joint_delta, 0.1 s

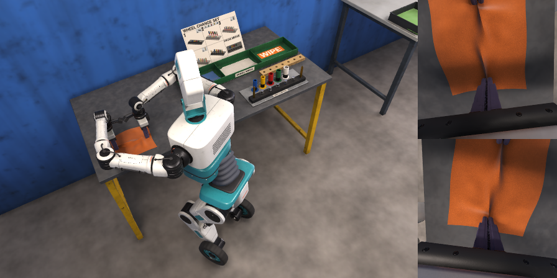R joints 101 10 -103 85 -78 80 14, 463 2 834, 0 0 -100, 85 -53 0, 2. L joints 93 25 -94 70 -87 88 102, 568 159 834, 0 -1 -100, -85 53 -1, 3. Torso joints 262. Base. Camera -626 846 2264, 39 -52 -76, -85 -52 -8

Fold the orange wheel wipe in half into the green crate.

R503500502501503504501498 L502500501499501504500497 B500500500
